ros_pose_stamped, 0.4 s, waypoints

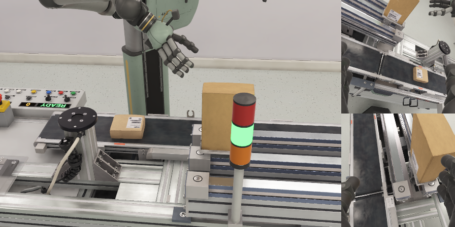R 640 -346 363, 61 47 -64, 60 -80 -2, 111, tips 0 -64 146, 23 64 147, 0 64 147, -23 64 147. L 461 105 444, 49 -72 -49, -58 -69 43, 126, tips 0 76 145, 23 -74 147, 0 -74 147, -23 -74 147. Camera 1530 -1092 931, -67 50 -55, 62 79 -3
right_pose: {position: {x: 0.6397, y: -0.3464, z: 0.3626}, orientation: {x: -0.860, y: -0.284, z: -0.399, w: 0.143}}
right_gripper: {position: 0.1106}
right_thumb: {thumb_x: 0.0000, thumb_y: -0.0640, thumb_z: 0.1458}
right_index: {index_x: 0.0230, index_y: 0.0642, index_z: 0.1471}
right_middle: {middle_x: 0.0000, middle_y: 0.0642, middle_z: 0.1471}
right_ring: {ring_x: -0.0230, ring_y: 0.0642, ring_z: 0.1471}
left_pose: {position: {x: 0.4613, y: 0.1047, z: 0.4443}, orientation: {x: 0.840, y: -0.195, z: 0.372, w: 0.343}}
left_gripper: {position: 0.1261}
left_thumb: {thumb_x: 0.0000, thumb_y: 0.0758, thumb_z: 0.1449}
left_index: {index_x: 0.0230, index_y: -0.0741, index_z: 0.1465}
left_middle: {middle_x: 0.0000, middle_y: -0.0741, middle_z: 0.1465}
left_ring: {ring_x: -0.0230, ring_y: -0.0741, ring_z: 0.1465}

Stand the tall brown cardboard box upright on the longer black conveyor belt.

right_pose: {position: {x: 0.7330, y: -0.3557, z: 0.3748}, orientation: {x: -0.861, y: -0.330, z: -0.359, w: 0.144}}
right_gripper: {position: 0.0960}
right_thumb: {thumb_x: 0.0000, thumb_y: -0.0514, thumb_z: 0.1464}
right_index: {index_x: 0.0230, index_y: 0.0569, index_z: 0.1476}
right_middle: {middle_x: 0.0000, middle_y: 0.0569, middle_z: 0.1476}
right_ring: {ring_x: -0.0230, ring_y: 0.0569, ring_z: 0.1476}
left_pose: {position: {x: 0.4609, y: 0.1050, z: 0.4439}, orientation: {x: 0.840, y: -0.196, z: 0.373, w: 0.343}}
